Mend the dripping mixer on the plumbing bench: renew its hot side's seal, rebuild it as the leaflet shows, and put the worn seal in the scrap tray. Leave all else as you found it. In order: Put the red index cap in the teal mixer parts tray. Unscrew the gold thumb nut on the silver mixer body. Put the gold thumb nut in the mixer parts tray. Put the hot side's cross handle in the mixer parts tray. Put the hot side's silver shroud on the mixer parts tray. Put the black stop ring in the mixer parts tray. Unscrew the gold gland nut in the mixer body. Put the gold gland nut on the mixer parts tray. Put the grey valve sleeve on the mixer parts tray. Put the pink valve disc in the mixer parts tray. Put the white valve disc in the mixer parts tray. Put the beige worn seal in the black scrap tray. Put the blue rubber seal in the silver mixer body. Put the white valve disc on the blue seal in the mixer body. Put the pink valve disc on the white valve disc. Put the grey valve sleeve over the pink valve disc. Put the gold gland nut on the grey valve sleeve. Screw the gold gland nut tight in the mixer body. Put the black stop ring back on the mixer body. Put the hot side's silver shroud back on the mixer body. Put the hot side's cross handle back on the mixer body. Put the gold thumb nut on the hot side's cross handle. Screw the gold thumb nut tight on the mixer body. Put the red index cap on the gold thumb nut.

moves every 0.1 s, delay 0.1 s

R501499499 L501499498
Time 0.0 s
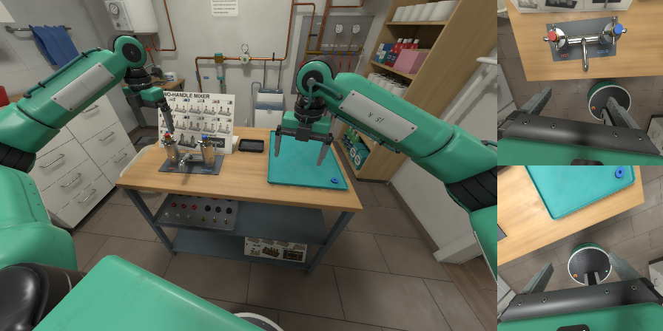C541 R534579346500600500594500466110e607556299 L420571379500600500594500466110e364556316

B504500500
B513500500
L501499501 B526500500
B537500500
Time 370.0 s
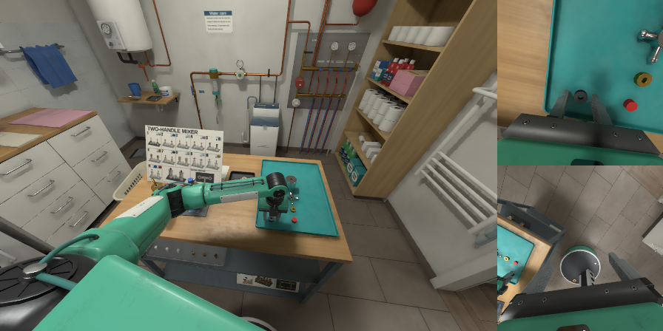C541 R629591279500600500558500418110e657559193 L523666351500600500600500492044e431617337

hold
L499499500500500500494
hold
L499499500500500500494
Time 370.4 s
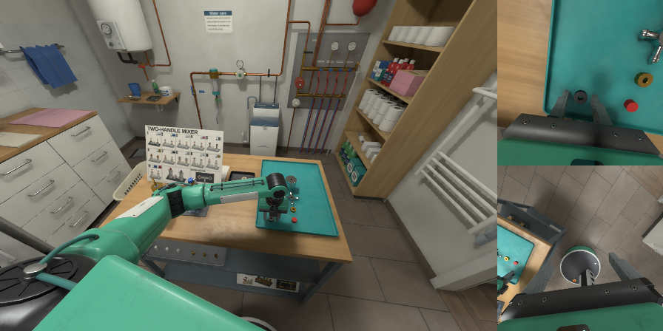C541 R629591279500600500558500418110e657559193 L523667351499600500600501492037e431618337

hold
L499499499500500499494
hold
L499499499500500500494
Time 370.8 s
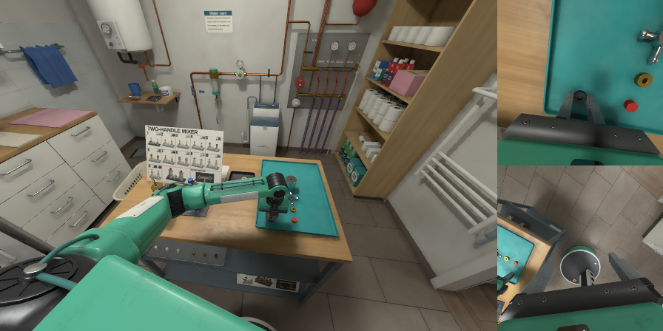C541 R629591279500600500558500418110e657559193 L523667351500600500600500492026e431618337

hold
L499499500500500500494
hold
hold
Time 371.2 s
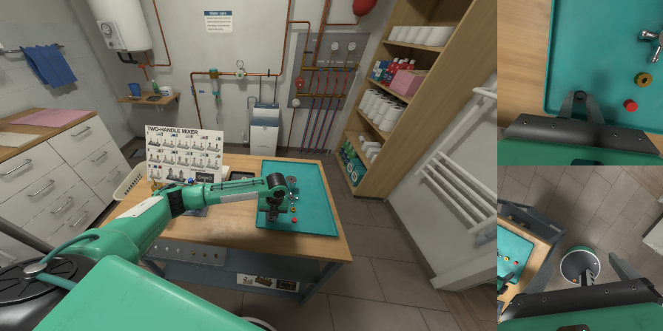C541 R629591279500600500558500418110e657559193 L523667351500600500600500492025e431618337

hold
L499496499
L499492499
L499489500
L499486500
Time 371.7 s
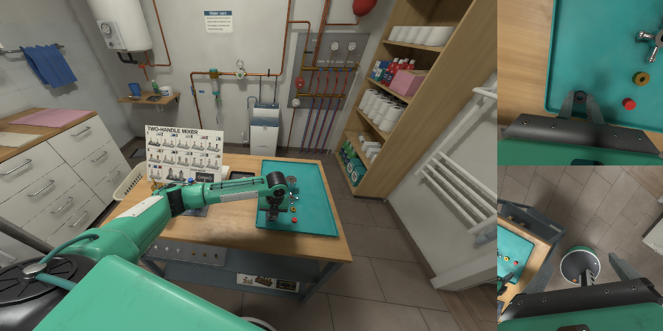C541 R629591279500600500558500418110e657559193 L523665351500600500600500492025e431617338

L500479500
L500472499e503487508
L497466499
L493463500
